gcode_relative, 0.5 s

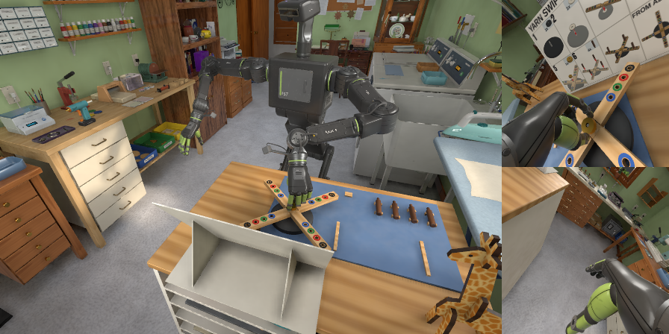R 396 -416 862, 0 0 -100, 100 0 0, 96, tips 15 -12 123, 21 106 124, 4 106 125, -13 107 122, -28 104 102. L 585 227 914, 0 0 -100, -85 -53 0, 8, tips 2 -31 124, 28 -64 126, 7 -44 70, -10 -40 62, -22 -41 56. Base. Camera 1193 465 1503, -69 -46 -56, -54 84 -3

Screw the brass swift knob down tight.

T2 G91 G1 X0.1 Y0.1 Z-0.6 A0.0 B0.0 C0.0 S12.0
T2 M100 (thumb) -5.0 15.6 1.7
T2 M100 (index) 5.0 -14.7 2.8
